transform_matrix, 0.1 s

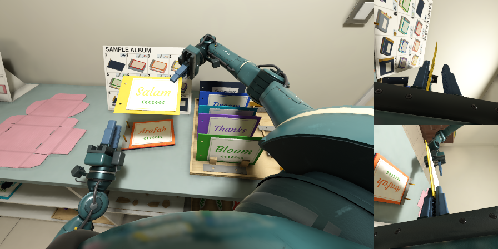R 513 -297 233, -23 92 -31, -30 24 92, 3. L 486 -61 163, 73 -58 37, -29 23 93, 26. Base. Head -36 44. Camera 96 -48 486, 58 -42 -70, -59 -81 0
right matrix: -0.926 -0.298 -0.232 0.513 -0.308 0.237 0.922 -0.297 -0.220 0.925 -0.311 0.233; gripper: 0.003
left matrix: 0.624 -0.290 0.725 0.486 0.781 0.227 -0.581 -0.061 0.004 0.930 0.368 0.163; gripper: 0.026
base: 0.000 0.000 0.000
head: -0.627 0.768

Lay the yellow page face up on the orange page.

right matrix: -0.927 -0.292 -0.234 0.513 -0.307 0.236 0.922 -0.295 -0.214 0.927 -0.308 0.233; gripper: 0.000
left matrix: 0.624 -0.291 0.725 0.486 0.781 0.228 -0.581 -0.062 0.004 0.929 0.370 0.164
